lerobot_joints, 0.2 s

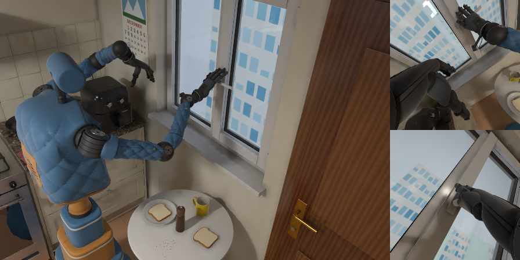R joints 64 20 -36 76 -14 -36 53, 773 -203 1428, 89 2 -46, 46 -3 89, 29, tips 58 103 74, 33 143 96, 6 153 101, -22 144 97. L joints 109 8 -62 94 72 -116 77, 432 -6 1479, 0 0 -100, -100 0 0, 96, tips 17 13 122, 29 -106 123, 6 -107 125, -18 -107 121. Torso joints 565. Camera -415 -1329 2221, 57 61 -55, 75 -66 5
{"right_j1.pos": 63.8, "right_j2.pos": 19.6, "right_j3.pos": -36.4, "right_j4.pos": 75.6, "right_j5.pos": -13.7, "right_j6.pos": -36.0, "right_j7.pos": 52.9, "right_grip.pos": 30, "right_thumb_x.pos": 57.7, "right_thumb_y.pos": 103.0, "right_thumb_z.pos": 74.1, "right_index_x.pos": 33.3, "right_index_y.pos": 142.8, "right_index_z.pos": 96.2, "right_middle_x.pos": 5.6, "right_middle_y.pos": 153.4, "right_middle_z.pos": 100.6, "right_ring_x.pos": -21.9, "right_ring_y.pos": 144.3, "right_ring_z.pos": 96.7, "left_j1.pos": 109.1, "left_j2.pos": 8.3, "left_j3.pos": -61.7, "left_j4.pos": 94.3, "left_j5.pos": 71.7, "left_j6.pos": -115.6, "left_j7.pos": 77.4, "left_grip.pos": 100, "left_thumb_x.pos": 16.8, "left_thumb_y.pos": 12.6, "left_thumb_z.pos": 122.0, "left_index_x.pos": 29.1, "left_index_y.pos": -106.0, "left_index_z.pos": 123.5, "left_middle_x.pos": 5.6, "left_middle_y.pos": -106.9, "left_middle_z.pos": 124.6, "left_ring_x.pos": -18.0, "left_ring_y.pos": -107.0, "left_ring_z.pos": 121.0, "t1.pos": 565.1}

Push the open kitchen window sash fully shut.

{"right_j1.pos": 63.2, "right_j2.pos": 22.6, "right_j3.pos": -36.6, "right_j4.pos": 78.5, "right_j5.pos": -9.9, "right_j6.pos": -36.8, "right_j7.pos": 51.5, "right_grip.pos": 29, "right_thumb_x.pos": 57.7, "right_thumb_y.pos": 103.0, "right_thumb_z.pos": 74.1, "right_index_x.pos": 33.4, "right_index_y.pos": 143.2, "right_index_z.pos": 95.5, "right_middle_x.pos": 5.6, "right_middle_y.pos": 152.4, "right_middle_z.pos": 101.6, "right_ring_x.pos": -22.3, "right_ring_y.pos": 144.4, "right_ring_z.pos": 96.5, "left_j1.pos": 109.2, "left_j2.pos": 8.2, "left_j3.pos": -61.7, "left_j4.pos": 94.3, "left_j5.pos": 71.8, "left_j6.pos": -115.7, "left_j7.pos": 77.4, "left_grip.pos": 100, "left_thumb_x.pos": 16.8, "left_thumb_y.pos": 12.6, "left_thumb_z.pos": 122.0, "left_index_x.pos": 29.1, "left_index_y.pos": -105.9, "left_index_z.pos": 123.5, "left_middle_x.pos": 5.6, "left_middle_y.pos": -106.9, "left_middle_z.pos": 124.6, "left_ring_x.pos": -18.0, "left_ring_y.pos": -107.0, "left_ring_z.pos": 121.0, "t1.pos": 565.1}
